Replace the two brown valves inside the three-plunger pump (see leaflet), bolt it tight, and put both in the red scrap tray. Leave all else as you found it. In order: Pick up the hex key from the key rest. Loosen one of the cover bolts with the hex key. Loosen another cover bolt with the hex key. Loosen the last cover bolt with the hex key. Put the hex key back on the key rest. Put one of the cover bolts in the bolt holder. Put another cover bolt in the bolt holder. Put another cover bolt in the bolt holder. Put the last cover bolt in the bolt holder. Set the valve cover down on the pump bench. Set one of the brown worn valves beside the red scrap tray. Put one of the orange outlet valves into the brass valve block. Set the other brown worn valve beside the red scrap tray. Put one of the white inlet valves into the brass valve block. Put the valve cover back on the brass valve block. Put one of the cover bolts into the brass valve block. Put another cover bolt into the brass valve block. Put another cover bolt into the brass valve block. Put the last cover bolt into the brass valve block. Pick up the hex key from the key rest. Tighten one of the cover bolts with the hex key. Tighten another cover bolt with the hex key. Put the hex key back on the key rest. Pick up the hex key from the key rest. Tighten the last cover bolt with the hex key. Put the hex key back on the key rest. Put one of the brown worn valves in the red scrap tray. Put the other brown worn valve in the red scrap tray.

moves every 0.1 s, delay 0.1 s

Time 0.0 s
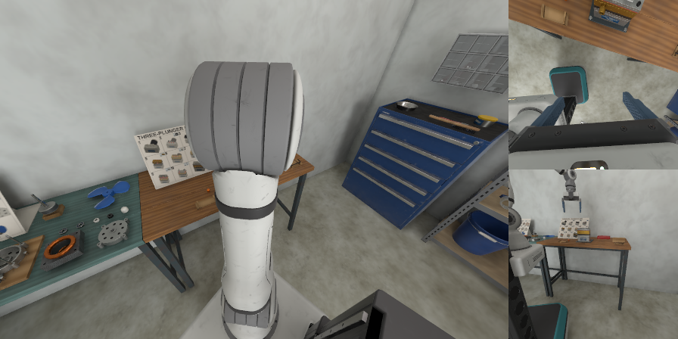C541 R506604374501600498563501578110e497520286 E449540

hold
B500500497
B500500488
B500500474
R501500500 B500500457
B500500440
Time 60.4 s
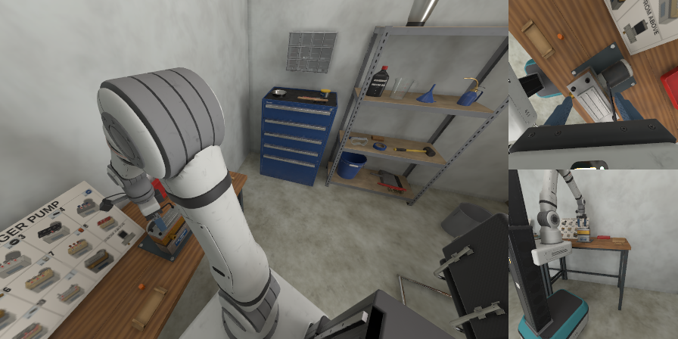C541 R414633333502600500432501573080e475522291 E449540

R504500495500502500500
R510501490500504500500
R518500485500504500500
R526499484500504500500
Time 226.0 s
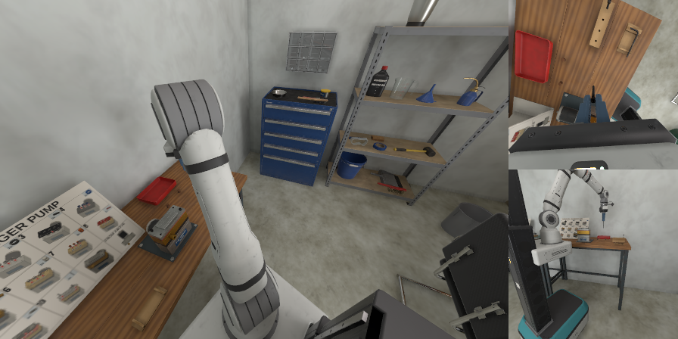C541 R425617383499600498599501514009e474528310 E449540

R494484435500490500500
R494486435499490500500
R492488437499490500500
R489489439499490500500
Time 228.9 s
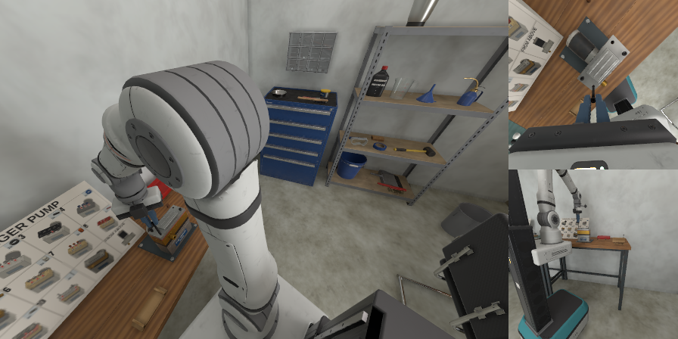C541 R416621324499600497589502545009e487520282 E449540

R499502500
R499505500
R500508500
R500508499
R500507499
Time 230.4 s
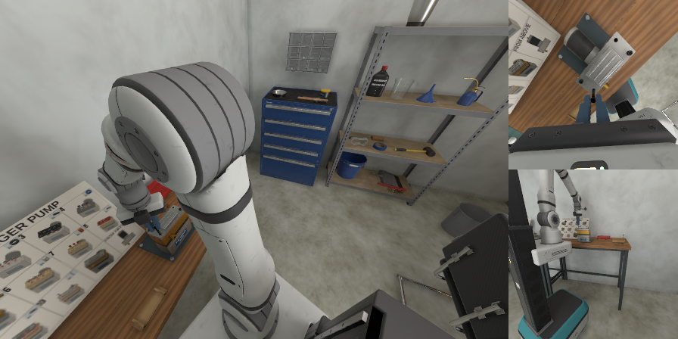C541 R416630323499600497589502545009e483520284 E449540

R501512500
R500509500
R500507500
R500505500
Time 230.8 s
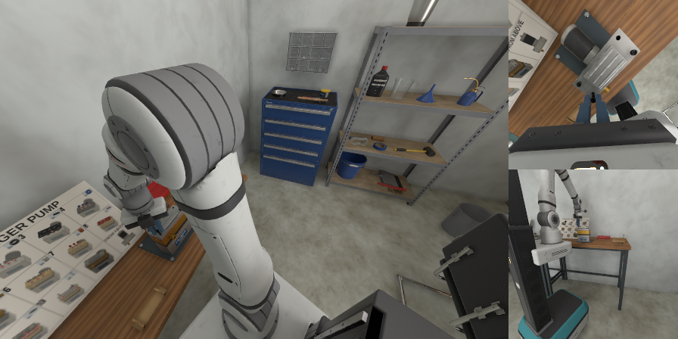C541 R416634323499600497589502545009e481521286 E449540

R500503500
hold
hold
hold
R500503501
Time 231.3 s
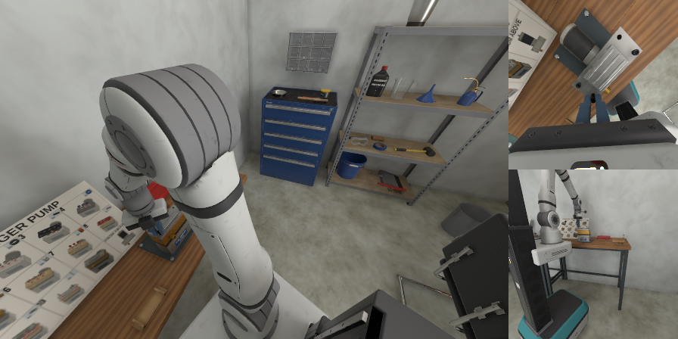C541 R416635323499600497589502545009e480521286 E449540

R500507501
R500508500
R500506500500502500500
R500504500500513500500
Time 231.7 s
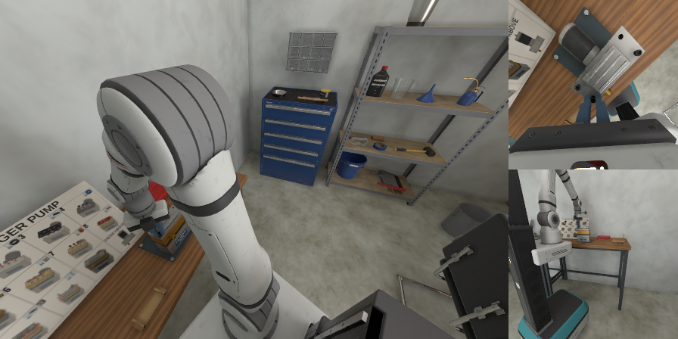C541 R416637324499600497590502544009e479521287 E449540

R500503500500527500500
R500503500500540500500
R500503500500548500500
R500502500500552500500
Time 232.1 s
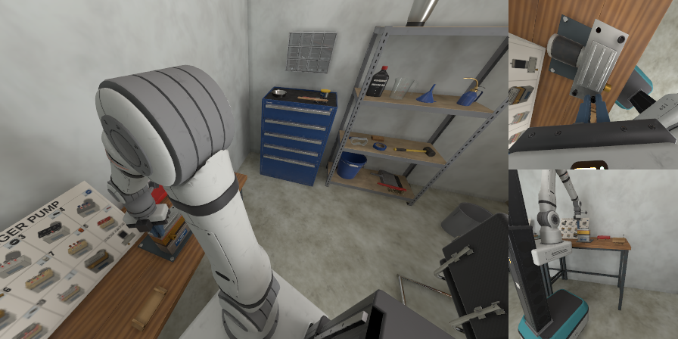C541 R416638324497600498600503497009e478521287 E449540

R500502500500550500500
R500502500500533500500
R500502500500514500500
hold
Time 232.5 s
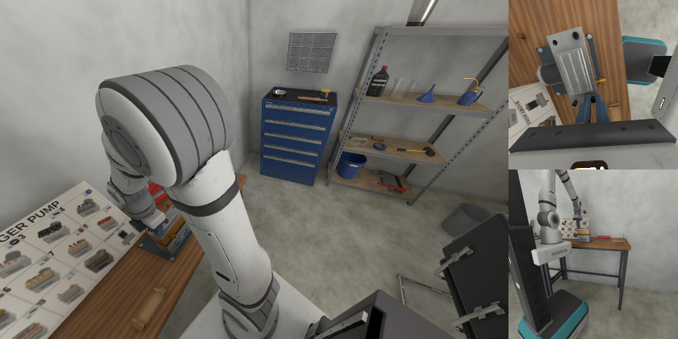C541 R416638324497600499588503452009e479521287 E449540

hold
R500500500
hold
hold
hold
R500500500500500500514
R500500500500500500511
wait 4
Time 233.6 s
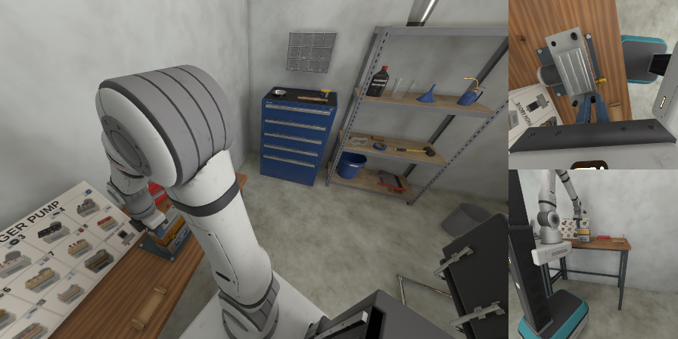C541 R416638324497600499588503452010e479521287 E449540

hold
hold
R500499500
R500492504
R501482509500499500500
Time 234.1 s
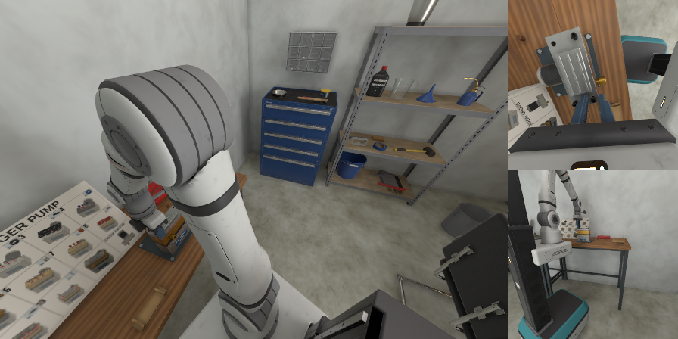C541 R416637324497600499588502452020e479521287 E449540

R505477526500497500500
R509478544500494500500
R512485560500491500500
R513490567500490499500
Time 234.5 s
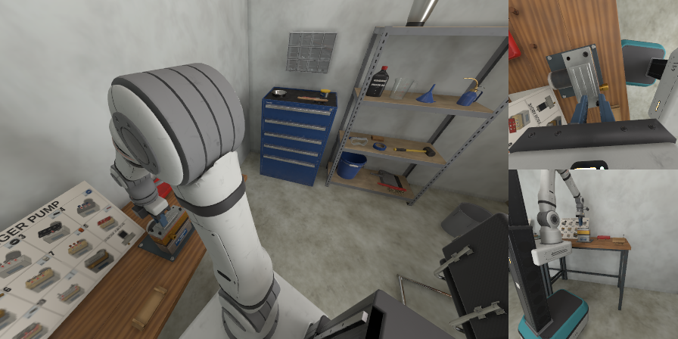C541 R419629337496600499590503457020e481521290 E449540

R513495569501490499500
R511499569501490499500
R511503568501490500500
R512505568501489500500
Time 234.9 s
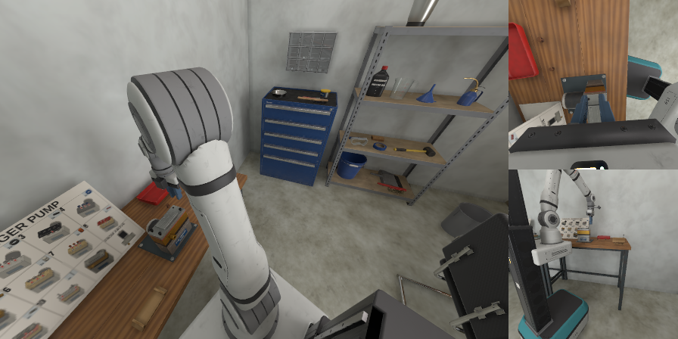C541 R423627364497600498595502470020e475525303 E449540

R512506570501489500500
R512505571501490499500
R510506570501490499500
R509508567501490499500
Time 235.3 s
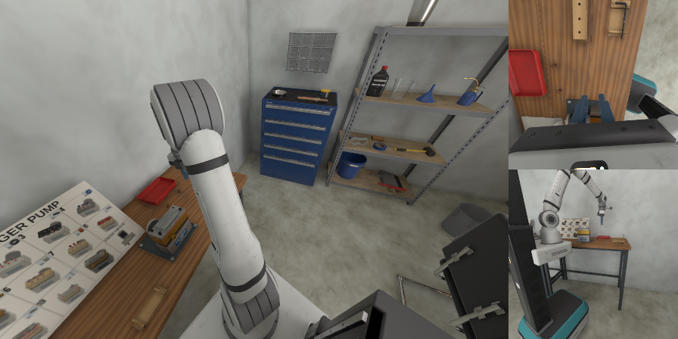C541 R428629392498600498599502484020e471533321 E449540

R509510566500490500500
R509512567500490500500
R511515567501490500500
R511518564501490500500
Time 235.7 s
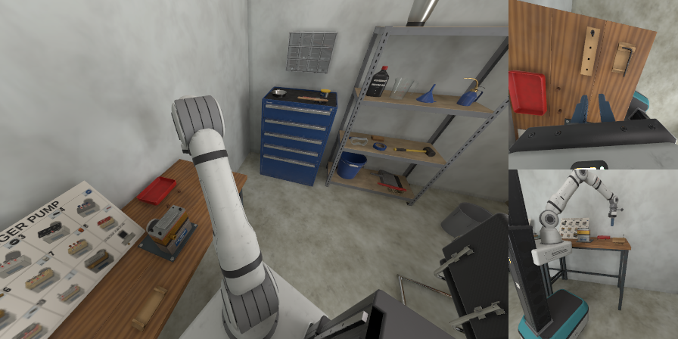C541 R432633418498600497600502498020e468547341 E449540

R511523558501491500500
R509528551501492500500
R505528535501495500500
R500524518501497500500
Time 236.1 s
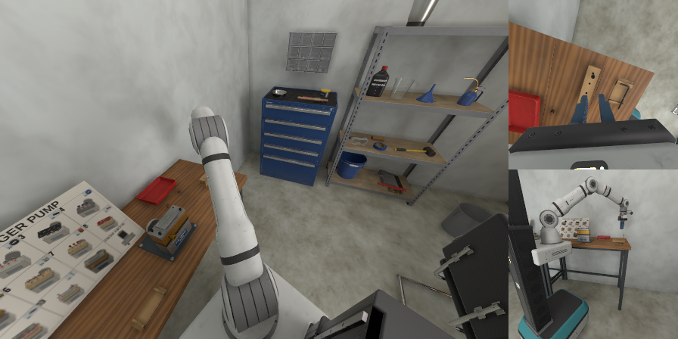C541 R436642440499600497600502510020e468566356 E449540

R498515506
hold
hold
R500500499
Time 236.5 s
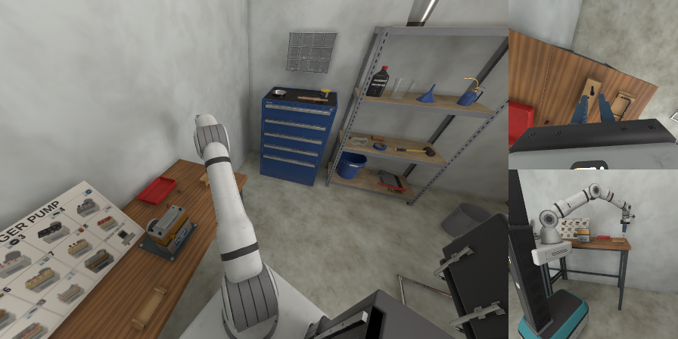C541 R436648443499600498599502511020e467568358 E449540

hold
hold
R500506500500500500505
R500513500
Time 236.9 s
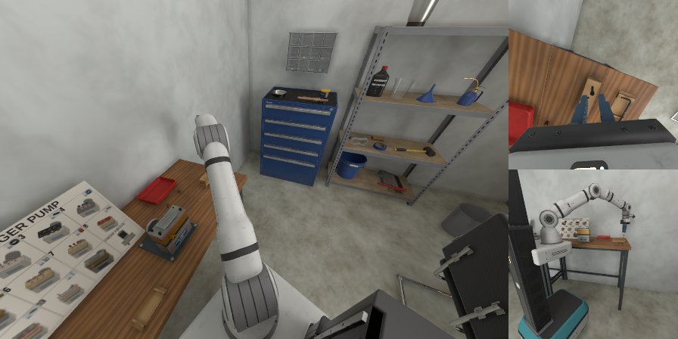C541 R436648443499600498599502511020e467568358 E449540

R500515500
R500511501
R500507500500500500497
R500506501
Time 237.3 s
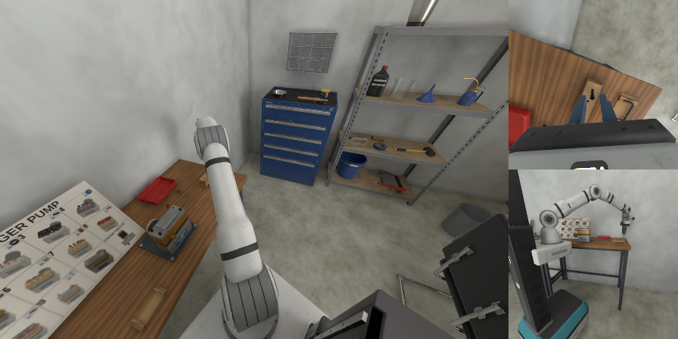C541 R436653443499600498599502511025e467570359 E449540

hold
hold
hold
hold
hold
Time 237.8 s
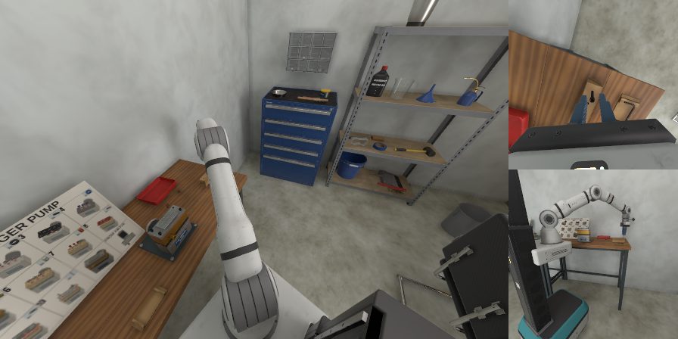C541 R436654443499600498599501511022e467571359 E449540

R500500500500500500478
hold
hold
hold
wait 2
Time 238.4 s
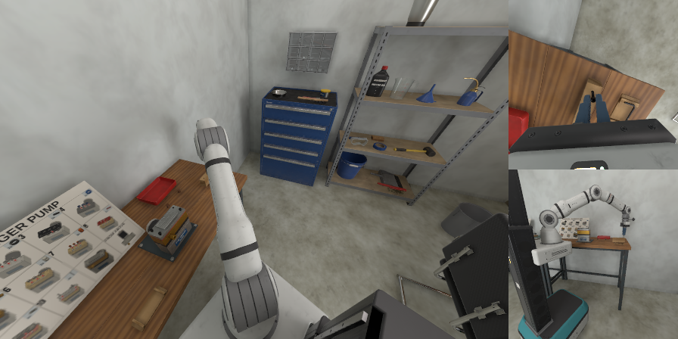C541 R436654443499600498599502511009e467571359 E449540

R500498499
R500490499
R500480499
R500473500
R499471500
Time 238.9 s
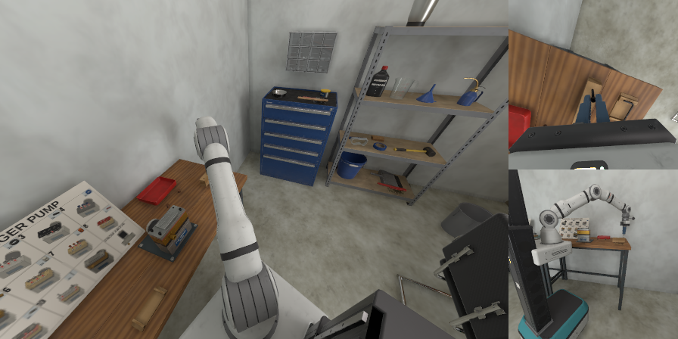C541 R436649443499600498599502511009e467569358 E449540

R498469493
R496466483500498500500
R493464466500496500500
R489463453500495500500
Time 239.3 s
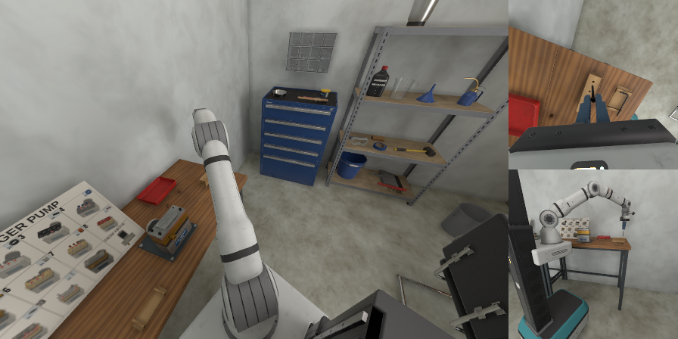C541 R435636439499600498599502513009e468559351 E449540

R487466443500494500500
R487469439500493500500
R487473438499493500500
R486474438499493500500
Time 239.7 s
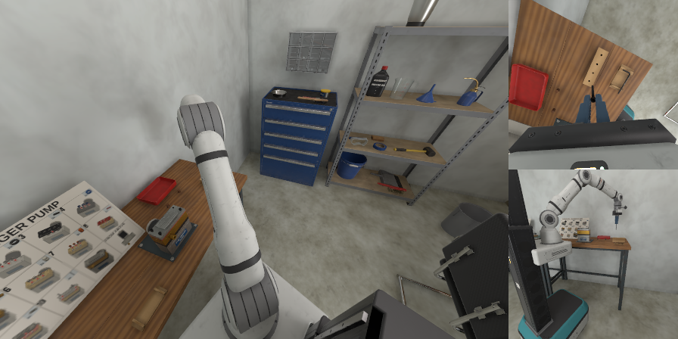C541 R430623416499600499598501521009e469540332 E449540

R487477437499493500500
R489480435499492500500
R490481434499492500500
R489482433499492499500
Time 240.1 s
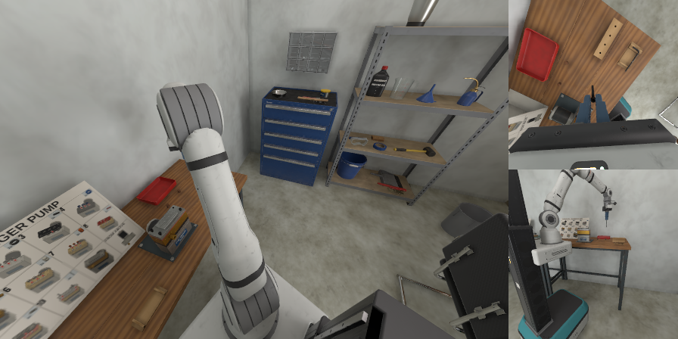C541 R425614391499600499595502532009e473529312 E449540

R487484433499493499500
R486489434499493500500
R487497438499493500500
R489505446499494500500
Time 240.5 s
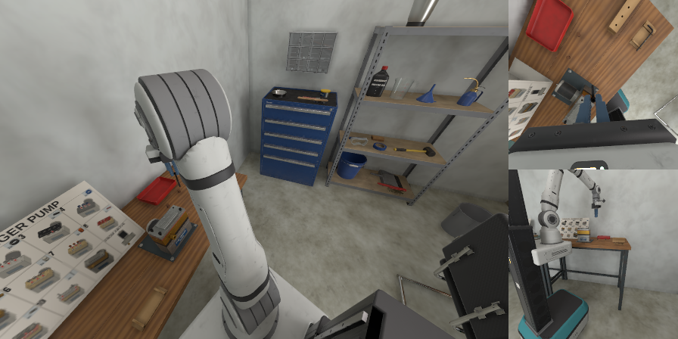C541 R420609364500600498591501541009e479522296 E449540

R492513464499496500500
R496517483
R499513496
R500506500
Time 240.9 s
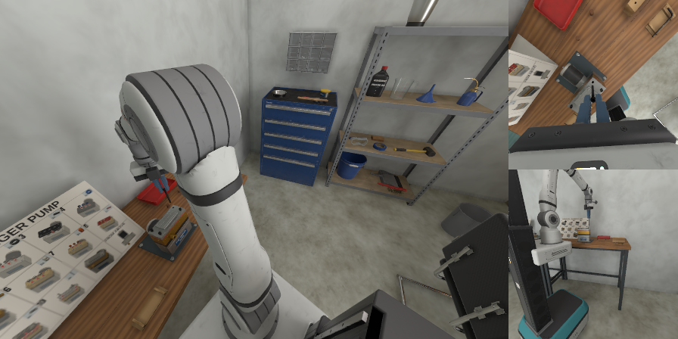C541 R417614351500600498589501545009e480522292 E449540

hold
hold
R499504501500500499500
R498508500500500497500
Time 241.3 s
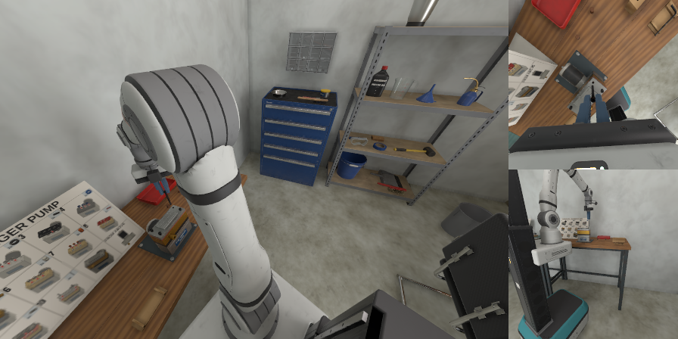C541 R417615352500600498589501545009e479522293 E449540

R498510500
R499509501
R500506500
R500505500
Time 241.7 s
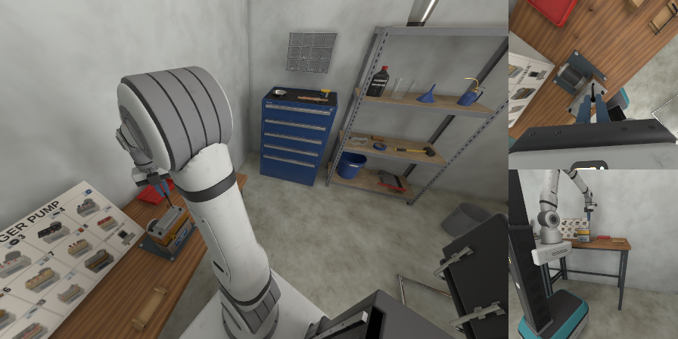C541 R417619352502600498589499545009e477523294 E449540

R500504500
R500503500
R501503500
R501503500
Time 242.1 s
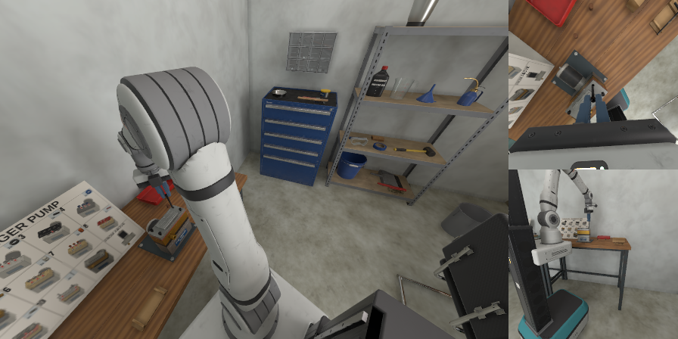C541 R416620352502600498589499545009e477523295 E449540

hold
R500501500
hold
hold
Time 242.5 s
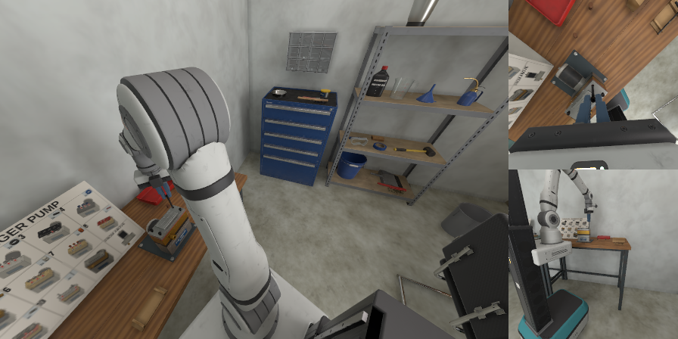C541 R417621352502600498589499545009e477523295 E449540

hold
R500502500
R501505500
R501507500
R500506500
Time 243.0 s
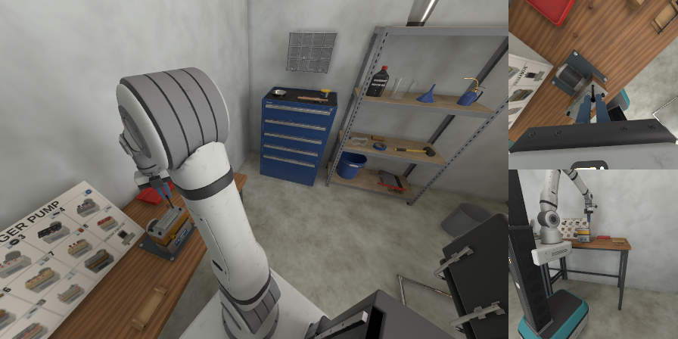C541 R417622352502600498589499545009e476523295 E449540

R499506500
R499506500
hold
hold
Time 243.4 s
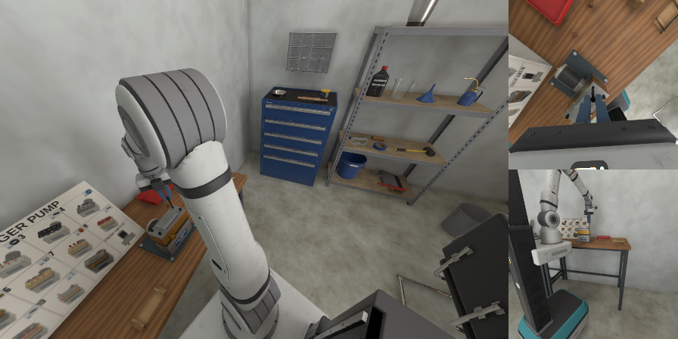C541 R417625352502600498589499545009e475523296 E449540

hold
R501506500
R501513500
R501516499
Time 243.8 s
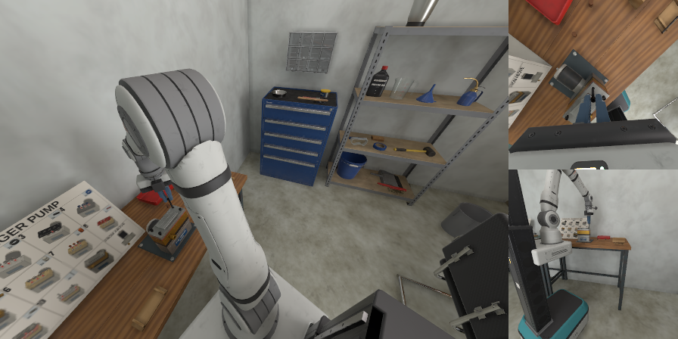C541 R417627352502600498589499545009e474524297 E449540

R500514499
R500512500
R499510500
R500508500
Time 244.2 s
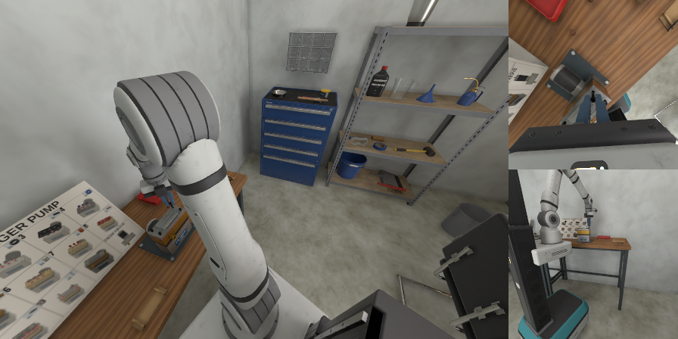C541 R417633352502600498589499545009e472525299 E449540

R501506500
R501503500
hold
hold
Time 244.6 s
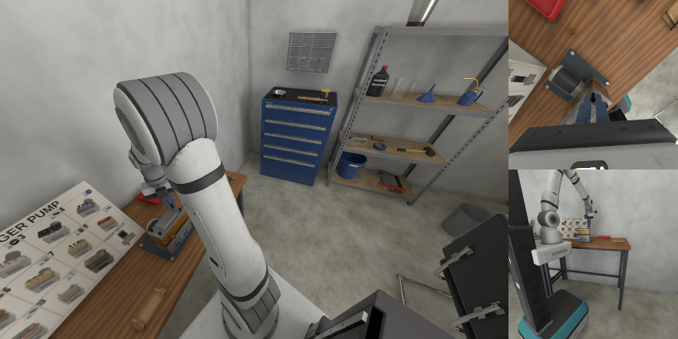C541 R417634352502600498589499545009e472525299 E449540

R500503500
R500507501
R500509501
R500507501500502500500
R500504500500513500500
